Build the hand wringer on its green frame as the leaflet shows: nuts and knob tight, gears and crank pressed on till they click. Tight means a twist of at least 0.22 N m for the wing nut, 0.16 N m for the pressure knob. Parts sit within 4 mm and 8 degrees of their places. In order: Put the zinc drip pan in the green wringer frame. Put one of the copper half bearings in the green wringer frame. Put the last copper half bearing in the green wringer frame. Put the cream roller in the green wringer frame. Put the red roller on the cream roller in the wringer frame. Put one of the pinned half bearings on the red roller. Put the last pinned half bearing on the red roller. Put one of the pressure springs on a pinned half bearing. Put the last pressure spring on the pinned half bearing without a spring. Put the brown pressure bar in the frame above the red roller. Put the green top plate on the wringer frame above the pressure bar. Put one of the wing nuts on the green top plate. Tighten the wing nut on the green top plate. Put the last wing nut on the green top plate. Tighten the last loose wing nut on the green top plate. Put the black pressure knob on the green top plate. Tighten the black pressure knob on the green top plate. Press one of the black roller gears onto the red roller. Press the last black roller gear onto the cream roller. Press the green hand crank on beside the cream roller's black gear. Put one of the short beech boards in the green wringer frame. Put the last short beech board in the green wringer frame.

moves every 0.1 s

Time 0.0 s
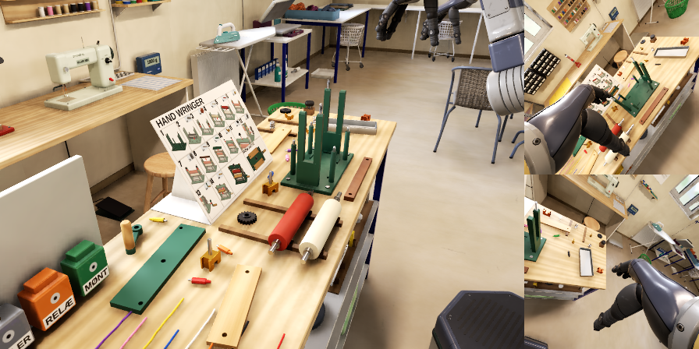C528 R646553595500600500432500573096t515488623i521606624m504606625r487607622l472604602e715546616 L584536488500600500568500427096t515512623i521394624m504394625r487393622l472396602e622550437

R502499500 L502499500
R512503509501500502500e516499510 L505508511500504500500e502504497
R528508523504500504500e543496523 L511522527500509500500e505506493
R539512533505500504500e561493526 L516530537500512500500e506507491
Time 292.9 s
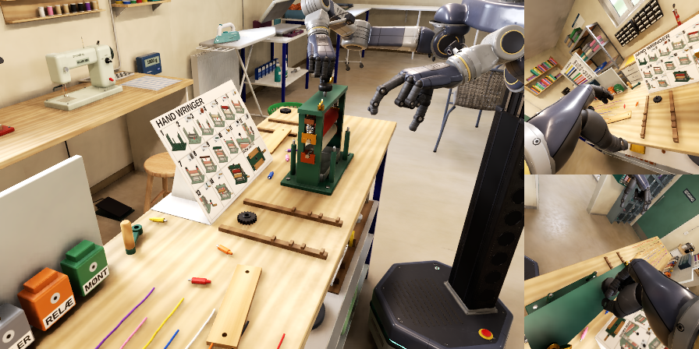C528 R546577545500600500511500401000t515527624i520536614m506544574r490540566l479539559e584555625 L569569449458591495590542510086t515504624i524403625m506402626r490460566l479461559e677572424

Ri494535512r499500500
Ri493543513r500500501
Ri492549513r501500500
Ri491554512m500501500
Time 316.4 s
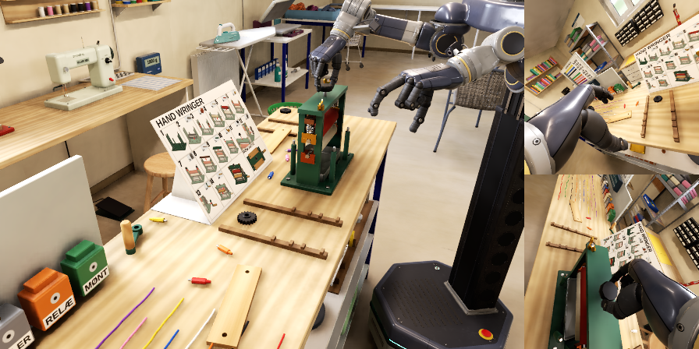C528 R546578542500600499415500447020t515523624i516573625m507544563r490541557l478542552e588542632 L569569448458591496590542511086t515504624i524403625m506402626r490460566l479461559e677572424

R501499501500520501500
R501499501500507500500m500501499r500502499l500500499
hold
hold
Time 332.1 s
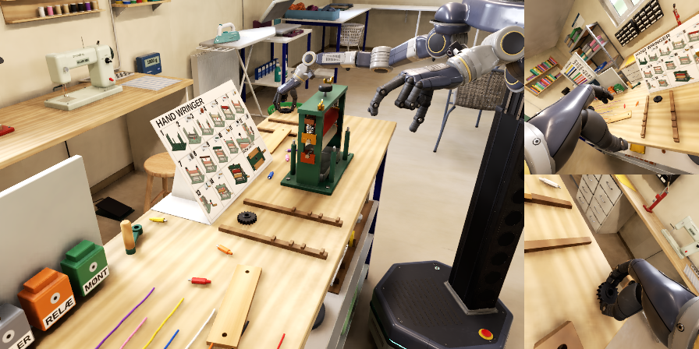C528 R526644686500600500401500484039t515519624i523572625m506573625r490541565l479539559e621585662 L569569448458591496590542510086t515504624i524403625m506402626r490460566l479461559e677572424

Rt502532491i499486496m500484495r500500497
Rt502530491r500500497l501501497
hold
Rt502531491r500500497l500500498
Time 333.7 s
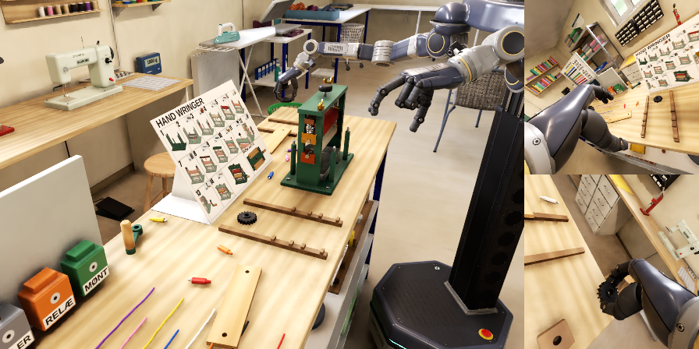C528 R526631687500600500401500484038t515520624i524572625m506574626r490543556l478542551e623579666 L569569448458591496590542511086t515504624i524403625m506402626r490460566l479461559e677572424

hold
R502498499499500500500
R506494496492501500500
R509490494485503501500
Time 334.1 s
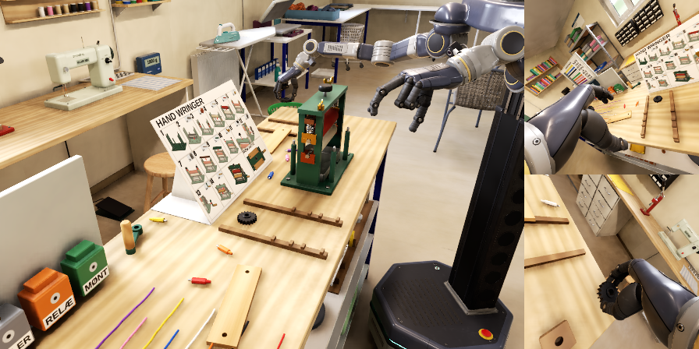C528 R527631686500600495401499484037t516520624i523572625m505574625r490543556l478542551e623579665 L569569448458591496590542510086t515504624i524403625m506402626r490460566l479461559e677572424

R511490494482503501500
R511490493482503500500
R511490492482503500500
R511490492482503500500
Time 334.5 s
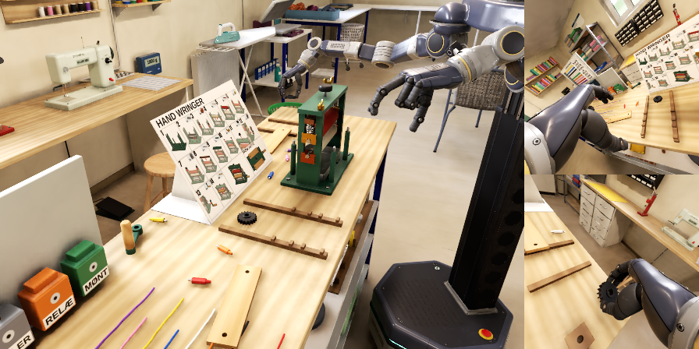C528 R531626682499595468401495490037t516520624i523572625m505574625r490543556l478542551e624581666 L569569448458591496590542510086t515504624i524403625m506402626r490460566l479461559e677572424

R511490492482503500500
R511490493482503500500
R511490493482503500500
R511490492481503500500e503501501
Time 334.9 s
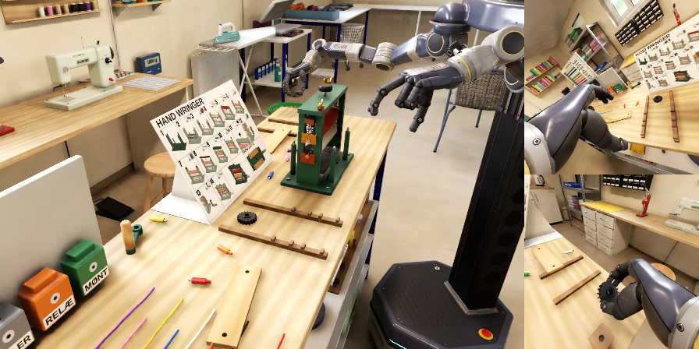C528 R535622677496582443400493497037t516520624i523572625m505574625r490543556l478542551e625583665 L569569448458591496590542510086t515504624i524403625m506402626r490460566l479461559e677572424

R511491492481503500500e503502501
R511491492482502500500
R511491492482503500500
R511491492482503500500
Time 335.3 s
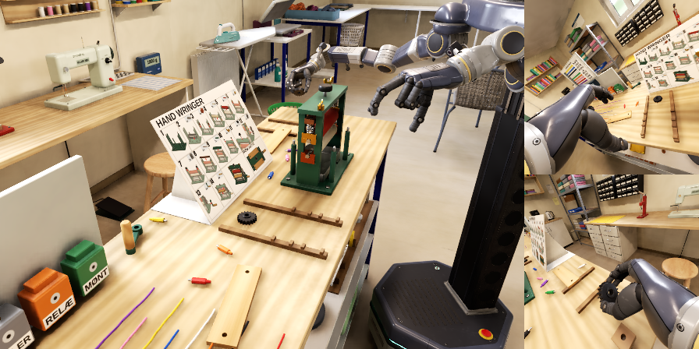C528 R539618673493563422400493503037t515520624i523572625m505574625r490543556l478542551e628585665 L569569448458591496590542510086t515504624i524403625m506402626r490460566l479461559e677572424

R511492491482503500500t503541484
R511492491482503500500
R511492491482503500500
R511491491482502500500
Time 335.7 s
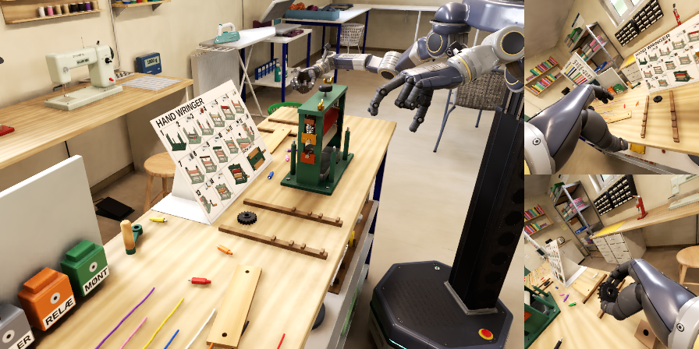C528 R544613669489539409401495510037t515520624i523572625m505574626r490543556l478542551e632592664 L569569448458591496590542510086t515504624i524403625m506402626r490460566l479461559e677572424

R511491491482503500500
R512492490482503500500
R512492490482503501500
R510492491483502501500e513517491
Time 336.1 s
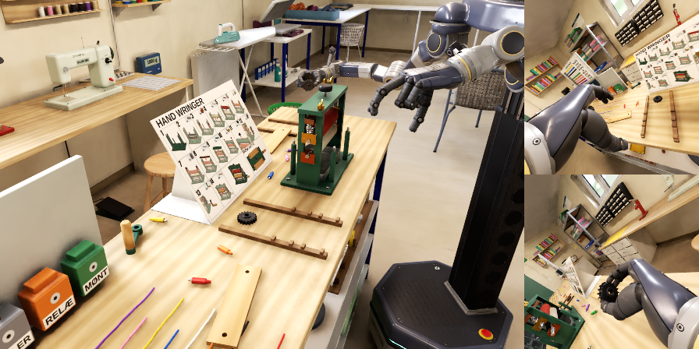C528 R548609665485512402401498515037t515520624i523572625m505574626r490543556l478542551e639601660 L569569448458591496590542510086t515504624i524403625m506402626r490460566l479461559e676572424

R506495494489501500500e508509495
hold
hold
hold
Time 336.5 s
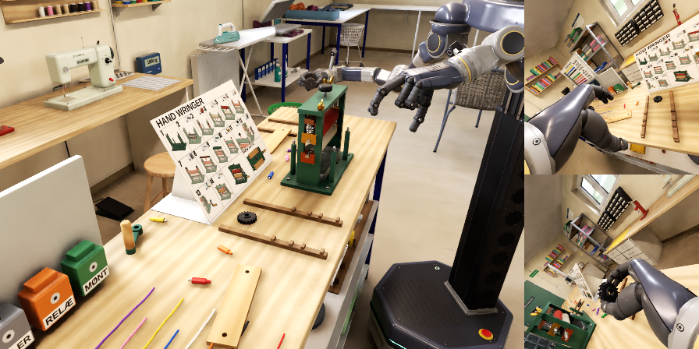C528 R549608663484503401401500516037t515520624i523572625m505574626r490543556l478542551e641603658 L569569448458591496590542510086t515504624i524403625m506402626r490460566l479461559e676572424

R502499500
R502499500 B501505498
B502513495
B503523492
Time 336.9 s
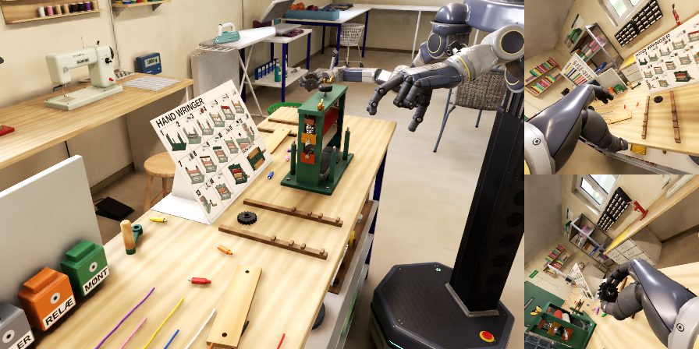C528 R551608662483502401401500517037t515520624i523572625m505574626r490543556l478542551e641603656 L568568447458591496590542509086t515504624i524403625m506402626r490460566l479461559e675572422

B504532489
B506540485
B507547482
B508554480
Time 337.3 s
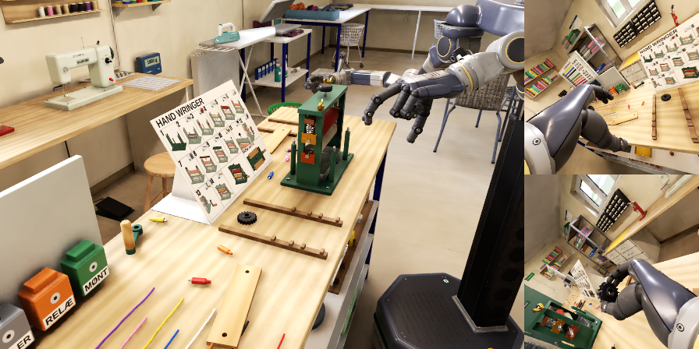C528 R555608648478503402402500522037t515520624i523572625m505574626r490543556l478542551e645604640 L562569432458591498591542505086t515504624i524403625m506402626r490460566l479461559e669572405

B509559478
B510562477
B510565476
B510566476
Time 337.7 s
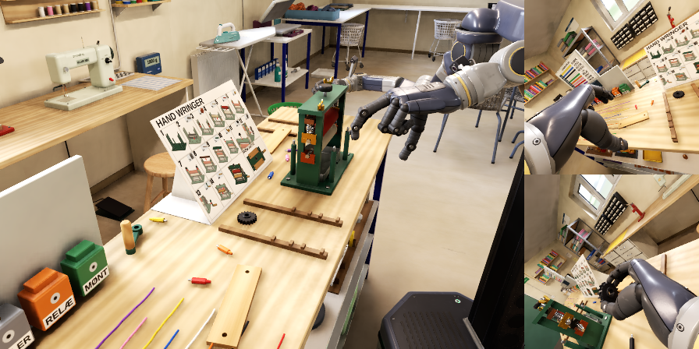C528 R561608628471503404404500529037t515520624i523572625m505574626r490543556l478542551e650603615 L552569412458591501591542499086t515504624i524403625m506402626r490460566l479461559e657572378

B510566476
B510565476
B510562477
B509557478
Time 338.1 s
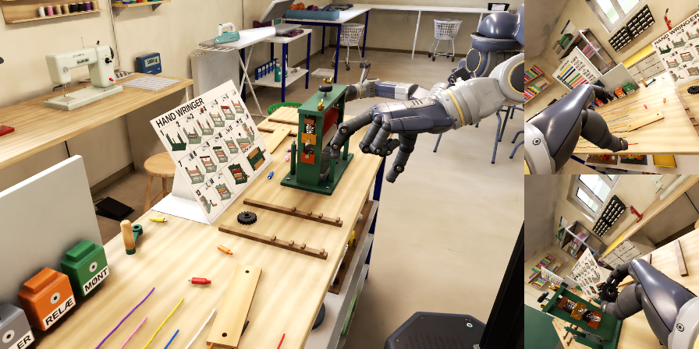C528 R565607608464503407407500536037t515520624i523572625m505574626r490543556l478542551e653603588 L540569393458591504590542492086t515504624i524403625m506402626r490460566l479461559e642572351

B508552480
B506546483
B505539486
B504530489
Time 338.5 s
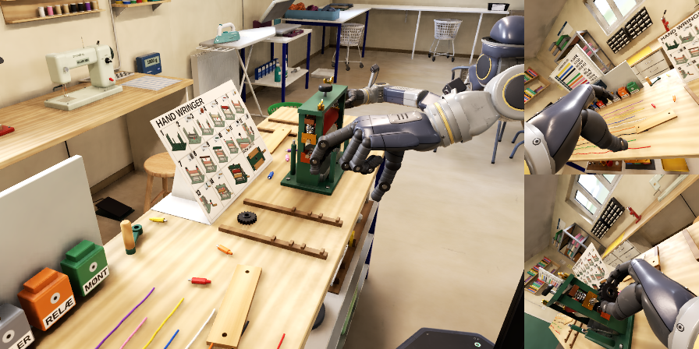C528 R567607594460503409409500540037t515520624i523572625m505574626r490543556l478542551e654603568 L532569380459591506590542487086t515504624i524403625m506402626r490460566l479461559e631572332

B503521492
B502512496
hold
hold
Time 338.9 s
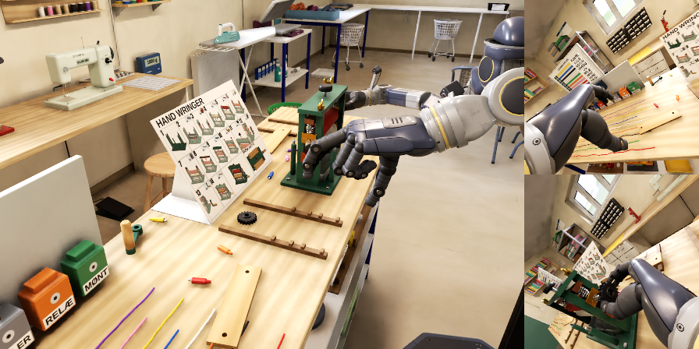C528 R568607591459503409409500541037t515520624i523572625m505574626r490543556l478542551e654603562 L530569378459591507590542486086t515504624i524403625m506402626r490460566l479461559e627572327

hold
Rt502541484
hold
hold
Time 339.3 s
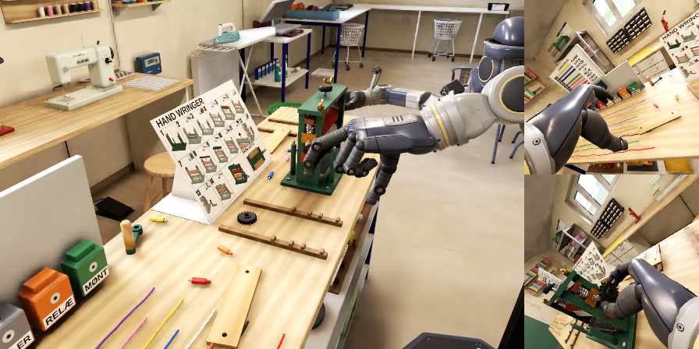C528 R568608591459503409409500541037t513520624i523572625m505574626r490543556l478542551e654603563 L530569378459591507590542486086t515504624i524403625m506402626r490460566l479461559e627572327

hold
hold
R497500489t506541484i498480494m501477491
R493500480
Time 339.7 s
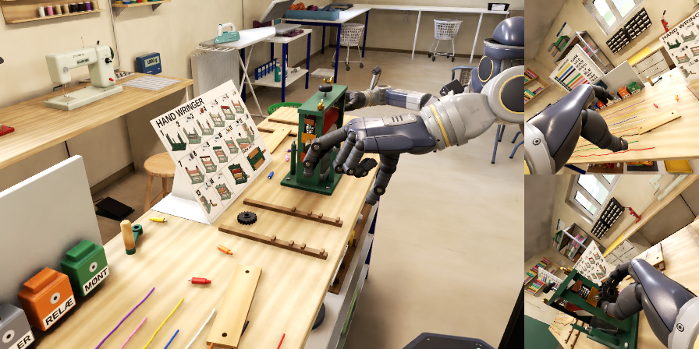C528 R566608588459503409409500541037t512520624i523572625m507574626r490543556l478542551e655605561 L530569379459591507590542486086t515504624i524403625m506402626r490460566l479461559e627572327

R495499483
R498498491
hold
Rt507541484
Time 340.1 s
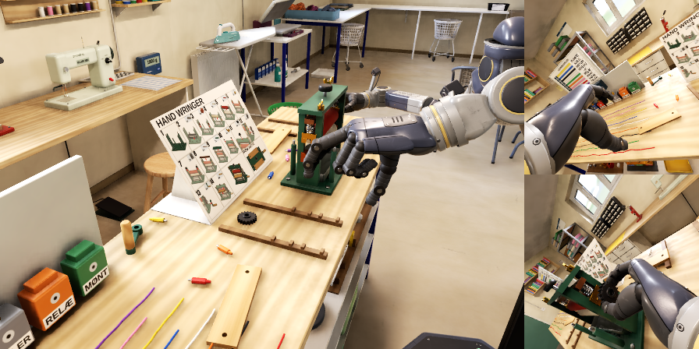C528 R565608585459503409409500541037t512520624i524571625m508574626r490543556l478542551e656608559 L530569378459591507590542486086t515504624i524403625m506402626r490460566l479461559e627572327

hold
hold
R499500494500501500500
R497500490t507541484
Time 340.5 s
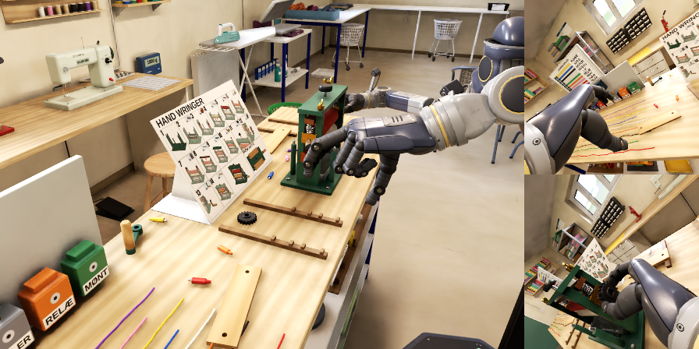C528 R565608583458503409409500542037t513520624i524572625m508574626r490543556l478542551e657608558 L530569378459591507590542486086t515504624i524403625m506402626r490460566l479461559e627572327

R497499491499501501500
R498499493
R498499494
R499499494
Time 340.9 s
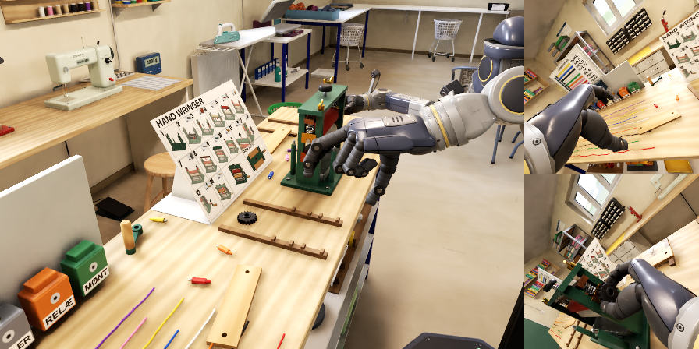C528 R563608581457502410410500543037t515520624i524572625m508573625r490543556l478542551e657611556 L530569378459591507590542486086t515504624i524403625m506402626r490460566l479461559e627572327

hold
hold
hold
Rt507542484m498478492
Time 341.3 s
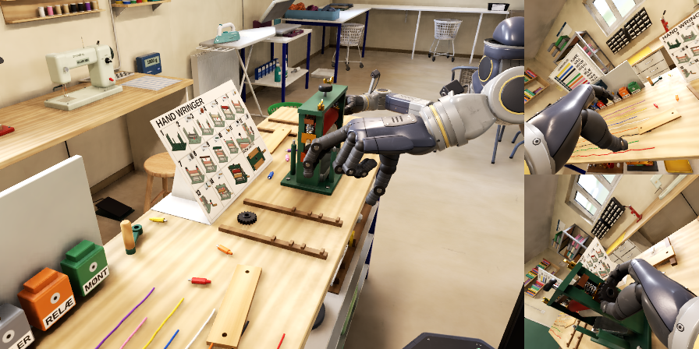C528 R563608580457502410410500543037t515520624i524572625m508573625r490543556l478542551e657611555 L530569378459591507590542486086t515504624i524403625m506402626r490460566l479461559e627572327

R500499499
R499499495
R498498492
R497498491
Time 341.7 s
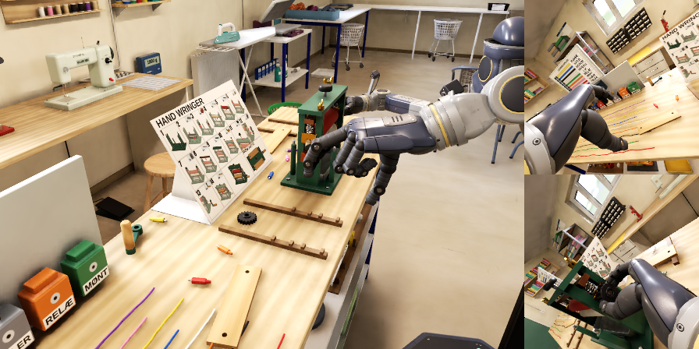C528 R562608578457502410410500543037t517520624i523572625m506573625r490543556l478542551e657612554 L530569379459591507590542486086t515504624i524403625m506402626r490460566l479461559e627572327

R498498492
R499498493
R499498495
R501498499t503542484
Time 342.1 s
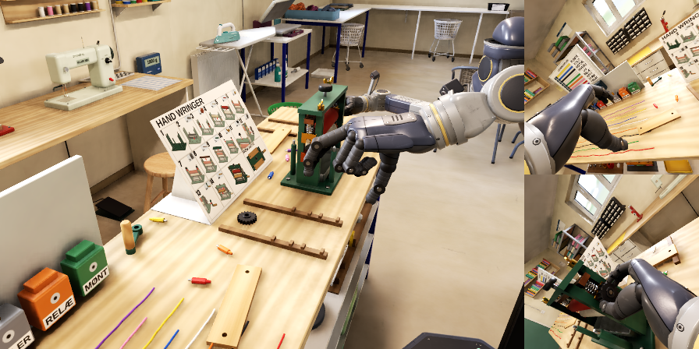C528 R562608578457502410410500543037t517520624i523572625m506573625r490543556l478542551e657613554 L530569379459591507590542486086t515504624i524403625m506402626r490460566l479461559e627572327

R503498503e501495505
R503498503
hold
hold
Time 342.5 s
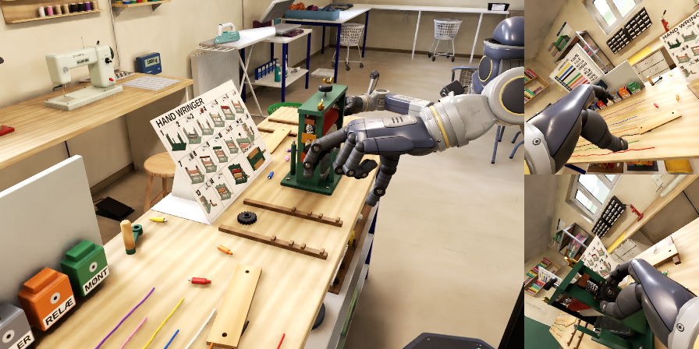C528 R562608578458502409409500542037t516520624i523572625m506573625r490543556l478542551e658611555 L530569378459591507590542487086t515504624i524403625m506402626r490460566l479461559e627572327

R501499500t503533490i498485496m500483494
R500499499t501512498i499495499m500494499
R501499499500500500500t500499500i500501500m500501500
R502499501t500498500i500502500m500502500
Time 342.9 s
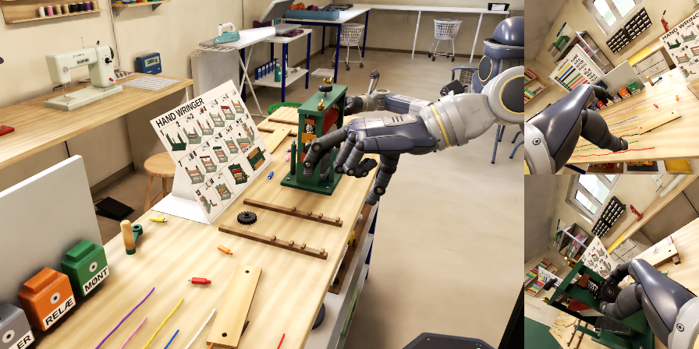C528 R562608578458502409409500542041t516518625i523573625m506575626r490543556l478542551e658612555 L530569378459591507590542486086t515504624i524403625m506402626r490460566l479461559e627572327

R506499512t500497500i500503500m500503500
R510498524t500497500i500504500m500503500
R503491527502500500500t500489499i500511500m500511499r500500503l500500503
R492483524505499499500t500491499i500509500m500508499r500499503l500499503
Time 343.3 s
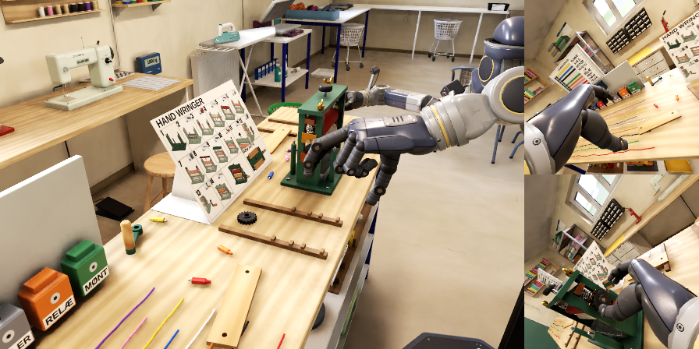C528 R563605588458504409409499542056t516511624i523581625m506582625r490542557l478541552e655607560 L530569378459591507590542486086t515504624i524403625m506402626r490460566l479461559e627572327

R477473516507499498500t499494500r500498507l501498506
R466466508509499497500t499499500m500501500r500499504
R462463505509499497500r500500504l500500503e473466520
R461463505509499497500t500501500i501500500r500500502l500500502e470461517
